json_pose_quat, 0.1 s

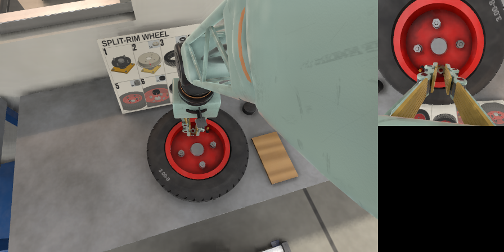R 688 -212 916, 0 0 -100, 49 87 0, 18. Base. Camera 450 -39 1575, 35 -23 -91, -52 -85 1
{"arm": {"position": [0.688, -0.212, 0.916], "rotation": [0.000, -0.254, -0.967, 0.000], "gripper": 0.018}, "base": [0.000, 0.000, 0.000]}

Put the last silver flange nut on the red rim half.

{"arm": {"position": [0.688, -0.212, 0.907], "rotation": [-0.001, -0.254, -0.967, 0.000], "gripper": 0.010}}
